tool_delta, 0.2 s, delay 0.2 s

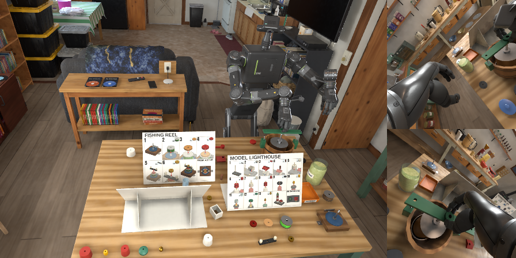R 602 898 1291, -2 100 -6, -4 -6 -100, 20, tips 15 27 124, 24 61 126, 7 63 125, -10 43 56, -22 42 51. L 856 807 1381, 1 100 -6, 8 5 100, 42, tips 15 -18 124, 24 -75 125, 7 -76 125, -10 -40 66, -21 -39 59. Base. Camera 1161, 3 58 81, 100 -6 0

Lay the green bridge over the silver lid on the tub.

R503500523501499501485t502518495i499492497m499491497r500499500l500500500 L500500500500500500501t500501501i500499500m500500500r500500500l500500500 B500500500
